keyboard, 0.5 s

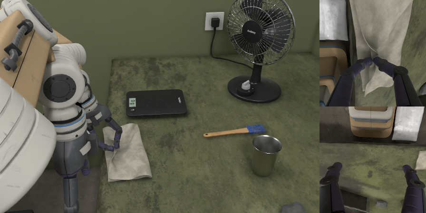R -139 443 394, 0 100 0, -7 0 100, 126, tips 0 -74 146, 0 74 147. L -147 653 791, 39 92 -3, 90 -37 22, 0, tips 0 9 147, 0 -7 147. Camera 678, 0 54 84, 100 1 0

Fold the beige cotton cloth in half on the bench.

L> z22 thumb 0 17 3 index 0 -20 3
